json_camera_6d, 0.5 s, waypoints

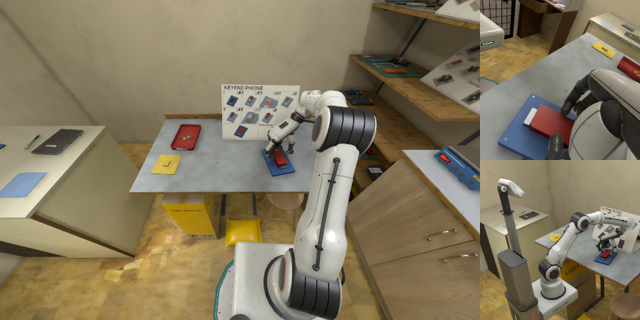R 199 -15 817, 5 80 59, -97 18 -15, 24, tips 24 36 155, 24 98 156, 9 64 89, -15 60 80, -31 59 72. Base. Head 3 49. Camera 650, 0 -65 -76
{"arm": {"position": [0.199, -0.015, 0.817], "rotation": [0.231, 0.567, -0.791, -0.971, 0.180, -0.155], "gripper": 0.024, "thumb": [0.024, 0.036, 0.155], "index": [0.024, 0.098, 0.156], "middle": [0.009, 0.064, 0.089], "ring": [-0.015, 0.060, 0.080], "little": [-0.031, 0.059, 0.072]}, "base": [0.000, 0.000, 0.000], "head": [0.052, 0.856]}

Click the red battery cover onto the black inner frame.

{"arm": {"position": [0.199, -0.011, 0.820], "rotation": [0.231, 0.567, -0.791, -0.971, 0.180, -0.155], "gripper": 0.020, "thumb": [0.023, 0.036, 0.154], "index": [0.024, 0.097, 0.156], "middle": [0.009, 0.064, 0.089], "ring": [-0.015, 0.061, 0.079], "little": [-0.030, 0.059, 0.072]}, "base": [0.000, 0.000, 0.000], "head": [0.052, 0.855]}
